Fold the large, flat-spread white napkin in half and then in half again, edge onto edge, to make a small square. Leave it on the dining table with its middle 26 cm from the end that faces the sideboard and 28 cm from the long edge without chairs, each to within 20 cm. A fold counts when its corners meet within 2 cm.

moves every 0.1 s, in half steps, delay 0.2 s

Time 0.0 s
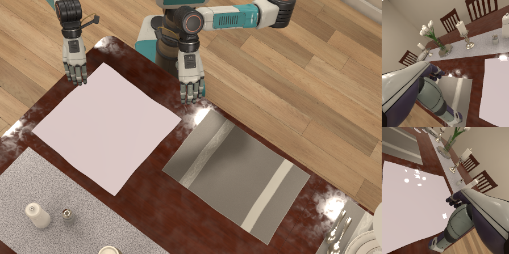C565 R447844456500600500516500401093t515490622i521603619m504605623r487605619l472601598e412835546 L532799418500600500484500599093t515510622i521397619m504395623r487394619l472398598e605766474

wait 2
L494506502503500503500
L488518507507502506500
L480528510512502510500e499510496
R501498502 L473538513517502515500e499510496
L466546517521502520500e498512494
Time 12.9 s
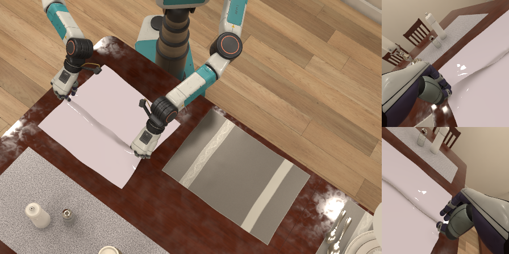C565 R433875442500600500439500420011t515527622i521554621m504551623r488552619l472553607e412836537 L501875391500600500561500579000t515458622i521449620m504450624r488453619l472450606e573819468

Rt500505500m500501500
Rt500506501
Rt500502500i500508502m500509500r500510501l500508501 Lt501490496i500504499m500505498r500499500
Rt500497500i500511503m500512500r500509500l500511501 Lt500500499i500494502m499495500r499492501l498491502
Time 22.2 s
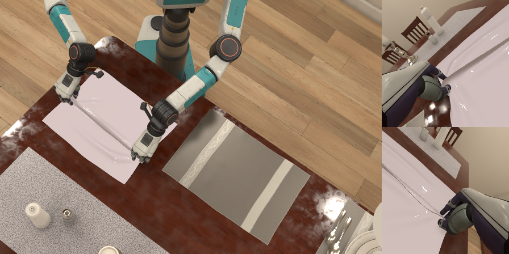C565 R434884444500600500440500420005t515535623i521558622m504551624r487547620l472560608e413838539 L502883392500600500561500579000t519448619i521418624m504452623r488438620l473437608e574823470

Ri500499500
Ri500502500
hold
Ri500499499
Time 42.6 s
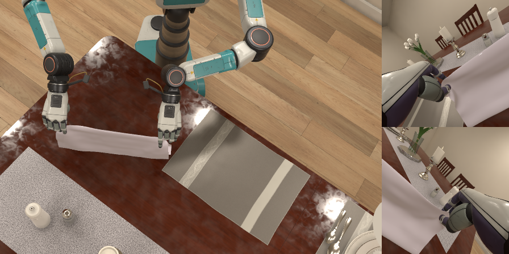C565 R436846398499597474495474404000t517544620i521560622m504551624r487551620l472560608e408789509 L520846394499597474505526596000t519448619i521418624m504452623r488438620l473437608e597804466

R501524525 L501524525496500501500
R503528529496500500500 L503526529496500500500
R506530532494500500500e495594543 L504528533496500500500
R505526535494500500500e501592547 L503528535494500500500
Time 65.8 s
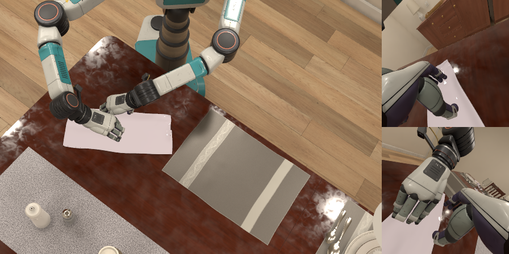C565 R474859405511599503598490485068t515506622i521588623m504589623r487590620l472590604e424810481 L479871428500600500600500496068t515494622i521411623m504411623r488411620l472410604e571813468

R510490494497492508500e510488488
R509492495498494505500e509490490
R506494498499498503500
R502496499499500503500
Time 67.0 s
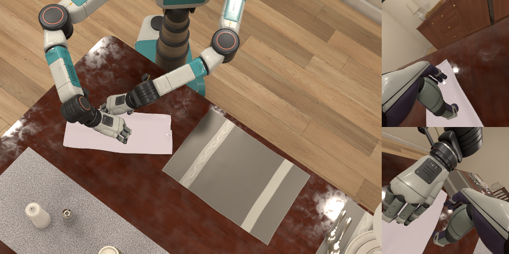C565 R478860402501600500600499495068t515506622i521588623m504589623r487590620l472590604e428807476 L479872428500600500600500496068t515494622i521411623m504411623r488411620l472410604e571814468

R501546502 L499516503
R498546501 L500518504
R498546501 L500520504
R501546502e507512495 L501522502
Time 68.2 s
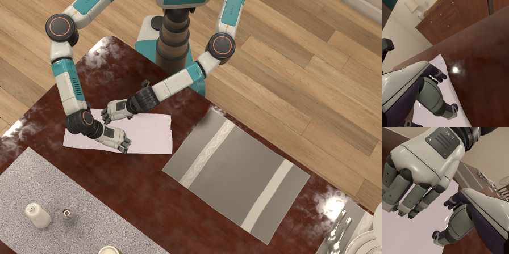C565 R478884402501600499600499495068t514506622i521588623m504589623r487590620l472590604e432817475 L479884429499600500600501496068t515494622i521411623m504411623r488411620l472410604e569823470

hold
Rt501502500i500499500m500498500r500499500l500499501 Lt500499500i500501500m500502500r500501500l500501501
R501506502t500505500i500496500m500495500r500496500l500496501 L502506499t500496500i500505500m500505500r500504500l500504501
R501502502i500496500 L502502499
Ri500495500m500495500r500496500 L500502500t500496500i500505500m500505500r500504500
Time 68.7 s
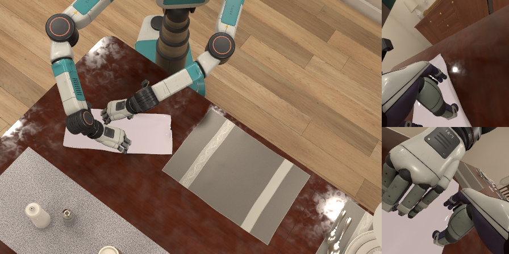C565 R478884402500600499600500495067t515506622i521588623m504588623r487589620l472589604e432817475 L479884429500600500600500496067t515494622i521412623m504412623r488411620l472411604e568823470

Ri500495500m500495500r500496500l500501500 Lt500496500i500506500m500505500r500504500l500499500
Rt500504500i500495500m500495500r500496500 Li500506500m500505500r500504500
Rt500504500i500495500m500495500r500495500 Lt500496500i500506500m500505500r500504500l500500501
Rt500505500i500495500m500495500r500495500l500497501 Lt500496500i500505500m500505500r500505500l500503501
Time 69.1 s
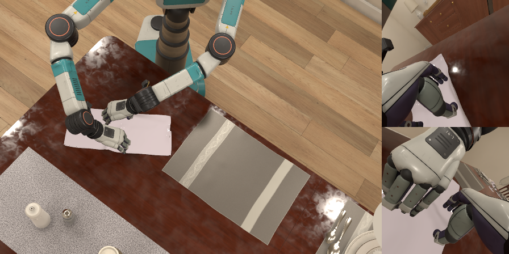C565 R478884402501600500600499495058t515509622i521581623m504582623r487584620l472587605e432817475 L479884429500600500600500496057t515491622i521420623m504418623r488417620l472413605e569823470

Ri500495500m500494500r500495500l500496501 Lt500496500i500505500m500505500r500505500l500504501
Rt501505500i500495500m500495500r500495500l500496501 Lt500496500i500505500m500505500r500505500l500505501
Ri500495500m500494500r500495500l500497501 Lt500495500i500505500m500505500r500505500
Rt500505500i500495500m500494500r500494500 Li500505500m500505500r500506500l500501500
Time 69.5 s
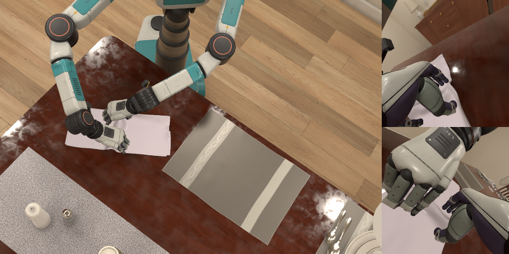C565 R478884402501600500600499495047t514513622i521575623m504575623r487578620l472584606e432817475 L479884429500600500600501496047t515487622i521426623m504424623r488422620l472416606e569823470

Ri500495500m500494500r500494500l500498501 Lt500495500i500505500m500505500r500506500l500501500
Rt500505500i500495500m500494500r500494500l500496501 Lt500495500i500505500m500505500r500506500l500504501
Rt500505500i500495500m500494500r500494500l500495501 Lt500495500i500505500m500505500r500506500l500507502
Rt500505500i500495500m500494500r500494500l501495501 Lt501495500i500505500m500505500r500506500l500509501
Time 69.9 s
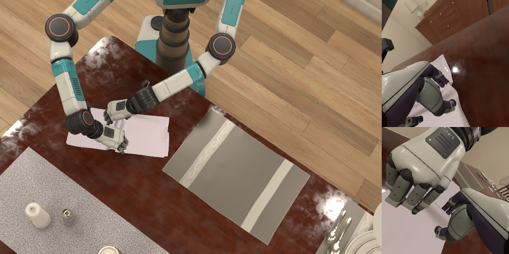C565 R478884402501600500600499495037t515516622i521568623m504568623r487570620l472581607e432817475 L479884429499600500600501496037t515483622i521433623m504430623r488430620l472419606e569823470

Rt500505500i500494499m500494500r500494500l501495501 Lt501495500i500505499m500505500r500506500l500510501
Rt500505500i500494499m500494500r500494500l500494500 Lt501495500i500505499m500505500r500506500
Rt500506500m500494499r500494500 Lt500494500m500505500r500506500
Rt500506500m500494500r500494500l500496500 Lt500494500i500501500m500505500r500506500l501499500
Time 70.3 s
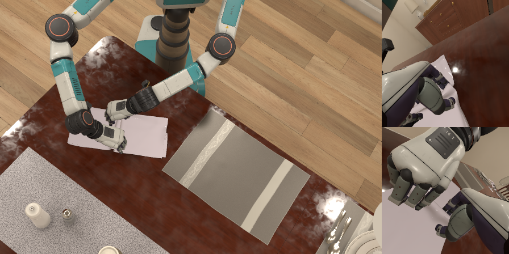C565 R478884402501600500600499495025t515521622i521561622m504561623r487563620l473574608e432817475 L479884429499600500600501496027t515479622i521439622m504436623r488437620l472430608e569823470

Rt500506500i500497499m500495500r500494500l500494500 Lt500494500m500505500r500506500
R500502500t500506500i500495499m500495500r500494500l500494500 Lt501494500m500505500r500506500l500498500
Rt500506500i500497500m500494500r500494500l500494500 Lt501494500i500504499m500505500r500506500
Rt500506500i500502501m500494500r500494500l500496500 Lt501493500m500505500r500506499
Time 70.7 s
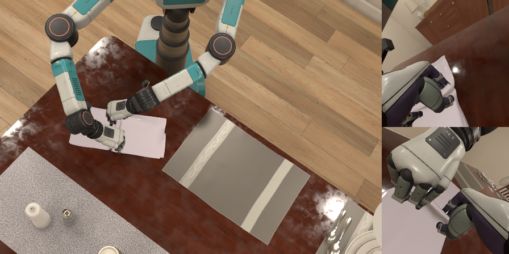C565 R478884402501600500600499495014t515527622i521557622m504554623r487555620l472567608e432817475 L479884429499600500600501496017t514474622i521441622m504442623r488445620l473431608e569823470

Rt500507500i500501500l500496500 Lt500493500i500504499m500506500r500505499l500495500
Rt500508500i500496499l500496500 Lt500493499m500506499
Rt500508499i500497499l500496500 L501504502t501497499i500502499m500507499
Rt500503499l500496500 L501504502500500500500i500503499m500502499
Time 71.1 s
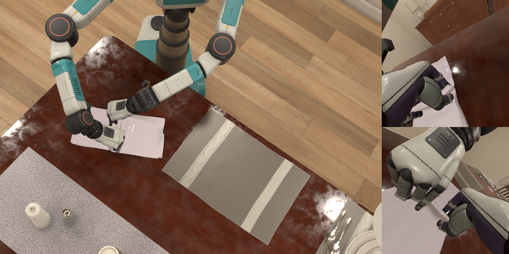C565 R478884402501600500600499495007t515531623i521556621m504549624r487548620l472561608e432817475 L479884429499600500600501496009t514469623i521445621m504446624r487451620l472428608e569823470

Ri500497499l500496499 L503504501i500502500
Ri500495499l500495499 Li500494502
Li500496501
Ri500496499l501500500 Li500501500
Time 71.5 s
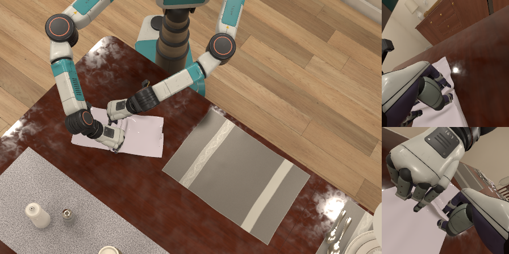C565 R478884402502600500600498495004t515532623i521553621m504549624r487548620l472556607e432817475 L479884429499600500600501495007t514469622i521446621m504447624r487452619l472426608e569823470

Rt500509498i499498500m500497499l501499500
Rt501513496i499497499m501496498l500496499 Li500502499
Rt501516495i499495498m501495497 Li500504499
R498504501 Li500505499
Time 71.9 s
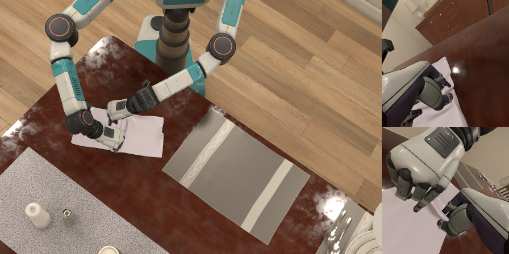C565 R478884402502600500600498495003t515532623i521551620m503549624r487548620l473553607e432817475 L479884429499600500600501495008t514469622i521445621m504447624r487452619l472426608e569823470

hold
Lt501496500i500501500m500502499l500499500
R498504501 Lt502491498i500502499m500503498
R498502501 L502500499t502487496i499505498m500505498
R498498501 L502498499t502486496l501500500
L501496502
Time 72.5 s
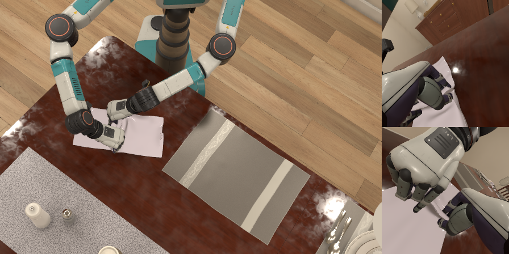C565 R478884402502600500600498495001t515535622i521552620m504550624r487548620l472550606e432817475 L479884429499600500600501495004t514467622i521448620m504448623r487452619l472425608e569823470

R498496501 L501494502
R498494501 L500494500
R498488501 L500490500
R501480502 L500480500
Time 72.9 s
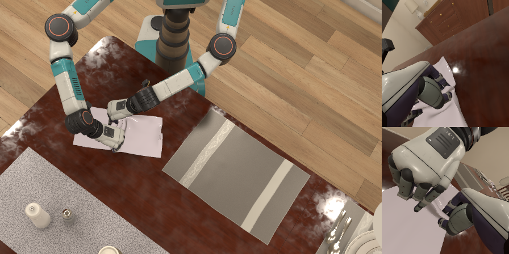C565 R478883402501600500600499495000t515536622i521552620m504550624r487548620l472550606e431817475 L479883429499600500600501495001t514465622i521449620m504448623r487451620l472425608e570822470

R501472502 L500472500
R501466502 L500466500
R500464500 L500466500
R500478500 L501478502
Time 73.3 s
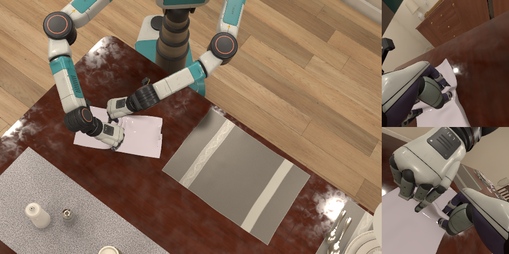C565 R478878402501600500600499495000t515536622i521552620m504550624r487548620l472550606e430815475 L479878429499600500600501495001t514464622i521449620m504449623r487451620l472425608e570820469

hold
hold
hold
R501498502
hold
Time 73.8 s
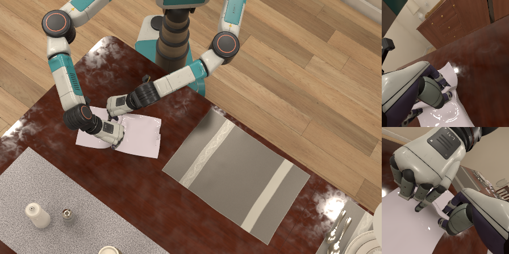C565 R478875402501600500600498495000t515536622i521552620m504550624r487548620l472550606e430814476 L479875429499600500600501496001t514464622i521449620m504449623r487451620l472425608e571818469

hold
R500496500 L500494500
R502478499501500502500e499484498 L498478501
R504458500500500506500 L499458503
R505440502501498508500 L501440502500500504500e514468492
R503430501501500508500 L500428500501500508500e518464491
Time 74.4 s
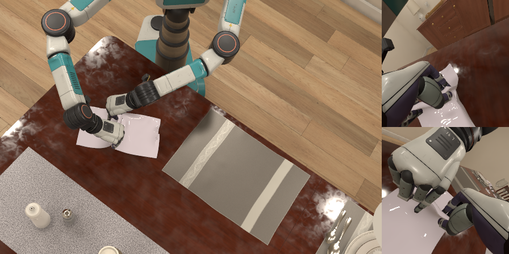C565 R478871402500600500600500495000t515536622i521552620m504550624r487548620l472550606e429812476 L479871429499600500600501496001t514464622i521448620m504449623r487451620l472425608e571817468

R502424499500500511500 L498422501502500510500
R500424500501500513500 L496422501500500511500
R500422500501500513500 L494422500501500513500
R496424501501500513500 L492426501501500513500e511464496
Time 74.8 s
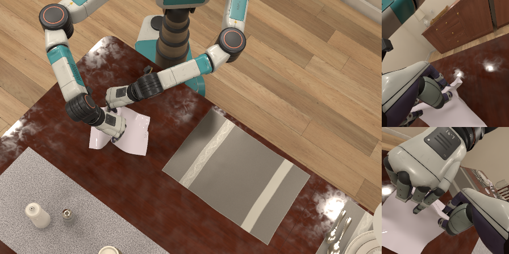C565 R478856402493600500600507495000t515536622i521552620m504550624r487548620l472550606e429806475 L478856429493600500600507495001t514464622i521448620m504449623r487452619l472425608e575810467

R493434503502500510500 L488434502502500510500e503456497
R490446502500500506500 L488444502500500506500e497464499
R489460500500500504500 L490460502500500504500
R492472501 L492472501501500504500
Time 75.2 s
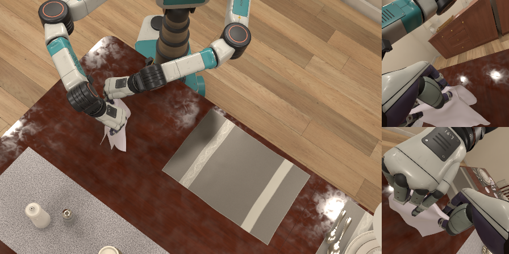C565 R477840402484599501599516495000t515535622i521552620m504550624r487548620l472550606e430799474 L476840429485599501599515496001t514464622i521448620m504449623r487452619l472425608e577802466

R496484501 L496484500
L498494501
hold
hold
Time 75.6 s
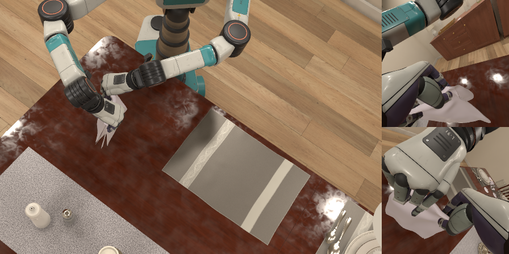C565 R475835402483599500598517495000t515535622i521552620m504550624r487548620l472550606e430796474 L474835429483598501598517496001t514464622i521448620m504449623r487452619l472425608e576799466

hold
hold
hold
hold
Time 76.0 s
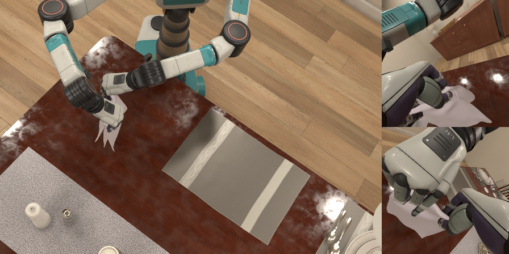C565 R475835402483599501598517495000t515535622i521552620m504550624r487548620l472550606e430796474 L474835429483598501598517496001t514464622i521448620m504449623r487452619l472425608e576799466

hold
hold
hold
hold
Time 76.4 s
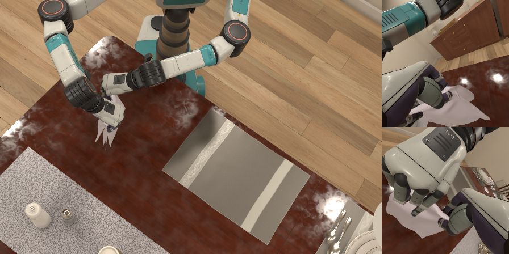C565 R475835402483599501598517495000t515535622i521552620m504550624r487548620l472550606e430796474 L474835429483598501598517496001t514464622i521448620m504449623r487452619l472425608e576799466

hold
hold
hold
hold
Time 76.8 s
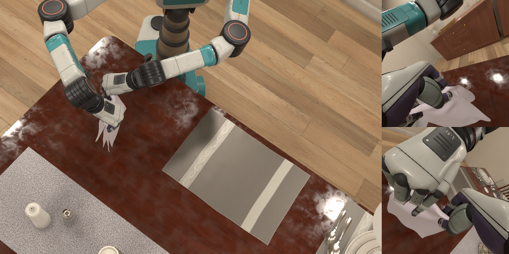C565 R475835402483599501598517495000t515535622i521552620m504550624r487548620l472550606e430796474 L474835429483598501598517496001t514464622i521448620m504449623r487452619l472425608e576799466

hold
hold
hold
hold
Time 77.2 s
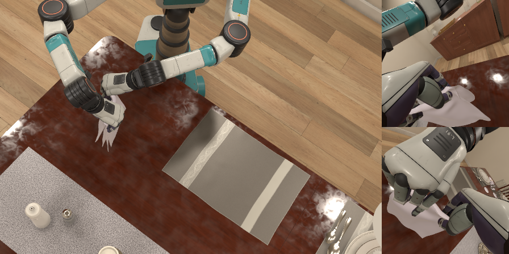C565 R475835402483599501598517495000t515535622i521552620m504550624r487548620l472550606e430796474 L474835429483598501598517496001t514464622i521448620m504449623r487452619l472425608e576799466

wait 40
R490498502501500508500 L490498502499500509500e502500499
R477500502503500518500 L477500502500500517500e502504499
R470504501500500523500e502484499 L471504503500500522500
R470510501501500525500 L471510503501500525500
R482520503502500521500 L482520503502500523500e505540502
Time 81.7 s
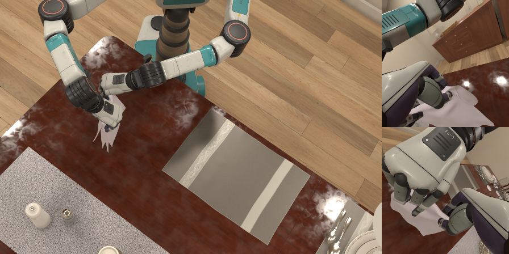C565 R473835403479598501598521495000t515535622i521552620m504550624r487548620l472550606e431795473 L473835429478598501597522496001t514464622i521448620m504449623r487452619l472425608e576800466

R498528501499500515500 L498526501499500515500e514526503
R517524500 L517524500498500507500e526518501
R532518500 L532520500e533508496
R540512499 L540512498501500497500e535500497
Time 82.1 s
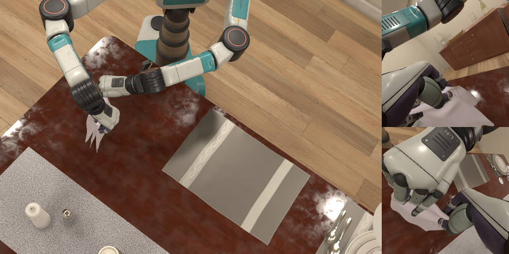C565 R468840403462592502592538495000t515535622i521552620m504550624r487548620l472550606e431793473 L467839429462592501592538496001t514464622i521448620m504449623r487452619l472425608e577807466

R540506499501500497500 L540506499
R540504498500498496500 L540504499
R540504498 L540504499501500497500
R536502499499500498500 L536504499500502496500
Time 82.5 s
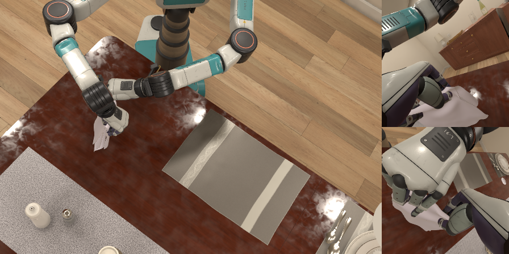C565 R476843402462592502592538495000t515535622i521552620m504550624r487548620l472550606e434795470 L475842429462592502592538496001t514464622i521448620m504449623r487452619l472425608e585808466

R528502500499500496500 L530502499
R522502500 L522502500499500498500
R515500501 L515502501
R509500501 L507500502
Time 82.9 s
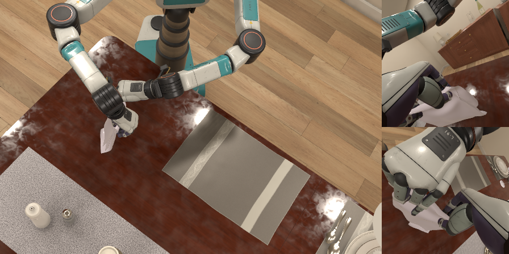C565 R484844402464593501593536496000t515535622i521552620m504550624r487548620l472550606e437795468 L483843429464593502593536495001t514464622i521448620m504449623r487452619l472425608e592809466

L503498501
L500498500
hold
hold
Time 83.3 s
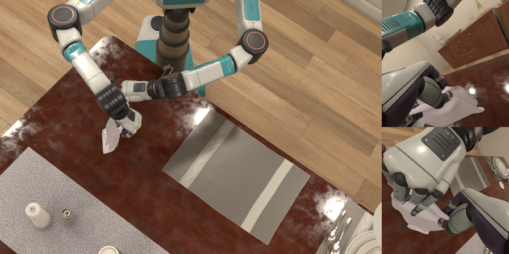C565 R486844402464593501593536496000t515535622i521552620m504550624r487548620l472550606e438796467 L485843429464593502593536496001t514464622i521448620m504449623r487452619l472425608e594809466

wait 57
R495502498 L495502498
R492506495 L492506495
R492512495 L492512497
R499518496 L499518496
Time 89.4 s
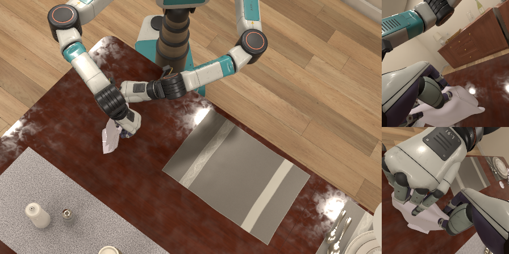C565 R485845401464593501593536496000t515535622i521552620m504550624r487548620l472550606e438796467 L485844428464593502593536496001t514464622i521448620m504449623r487452619l472425608e593809466

R508524499501502502500 L507526497501500502500
R515530501500500504500 L515530499500500504500
R522534500500500506500 L522534500500500506500
R525536499501500508500 L526536501500500506500
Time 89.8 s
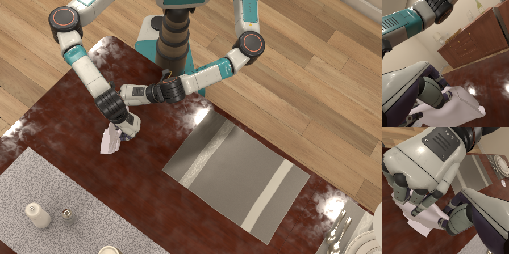C565 R485849401464593502593536495000t515535622i521552620m504550624r487548620l472550606e438798466 L484848427464593502593536495001t514464622i521448620m504449623r487452619l472425608e592813466

R530536499501500508500 L530536499501500508500
R530534499498500507500 L530534499499500509500
R530534499498500507500 L532534500501500508500
R532534499499500509500 L530534501501500508500
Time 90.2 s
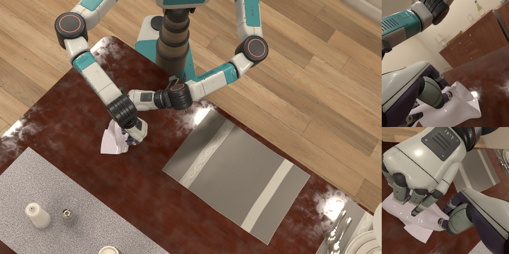C565 R491858400458591502591542496000t515535622i521552620m504550624r487548620l472550606e443800463 L491857427458591502591542496001t514464622i521448620m504449623r487452619l472425608e597821469

R532534499501500508500 L532534499501500508500
R532534500501500508500 L532534499501500508500
R530534499499500509500e532506483 L530534499501500508500
R530534499499500509500 L530536499499500509500
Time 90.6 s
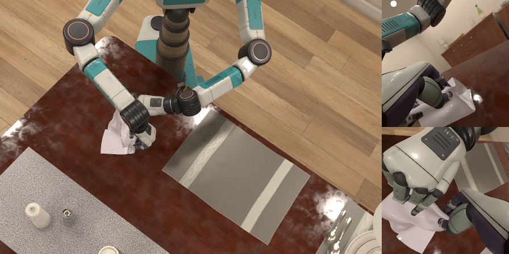C565 R497865400453588502588547496000t515535622i521552620m504550624r487548620l472550606e449803460 L497863427453588502588547496001t514464622i521448620m504449623r487452619l472425608e602830473

R530534499499500509500 L532534499499500509500e516530520
R530534499501500508500 L530534499501500508500e514528518
R525530499500500506500 L525530499501500508500e509526518
R522526500500500504500 L520528501
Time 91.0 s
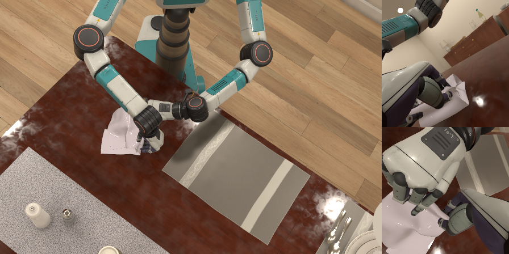C565 R504873400446584503584554496000t515535622i521552620m504550624r487548620l472550606e456805457 L504872426446584502584554496001t514464622i521448620m504449623r487452619l472425608e606838477

R515520501500498504500 L515520501501500502500
R509514501 L509514501501500502500
R504506500 L504506500
hold
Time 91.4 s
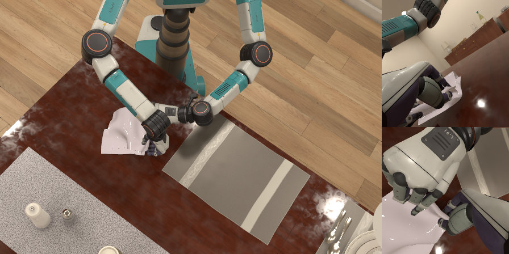C565 R509879400443582503582557497000t515535622i521552620m504549624r487548620l472550606e463808454 L508878426443582503582557496001t514464622i521448620m504449623r487452619l472425608e608843480

hold
hold
R500488500499502498500 L500488500499500498500
R500474500500502496500 L502474499499500496500
R500460500500502494500 L501462502500502494500
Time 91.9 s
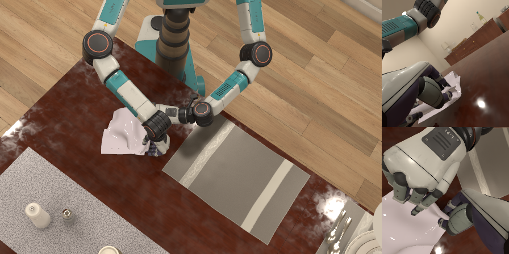C565 R509879400443582502582557497000t515535622i521552620m504549624r487548620l472550606e463809454 L508878426443582503582557496001t514464622i521448620m504449623r487452619l472425608e608843481

R496452501499502492500 L498454501501502491500
R490446502499502487500 L492446501499502487500
R484444502499502485500 L485444501499502487500e503444473
R477446502499502485500e463476514 L479446502499504485500
